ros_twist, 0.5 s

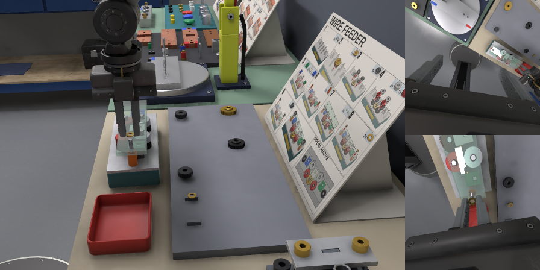R 346 -365 123, 0 0 -100, 96 -27 0, 14. L 457 -10 447, 0 0 -100, 0 -100 0, 110. Camera 196 -1110 504, 33 82 -47, 93 -38 -2

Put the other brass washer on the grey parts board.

right_twist: {linear: {x: 0.013, y: -0.037, z: -0.003}, angular: {x: 0.00, y: 0.00, z: 0.00}}
right_gripper: {position: 0.013}
left_twist: {linear: {x: 0.000, y: 0.000, z: 0.000}, angular: {x: 0.00, y: 0.00, z: 0.00}}
left_gripper: {position: 0.110}
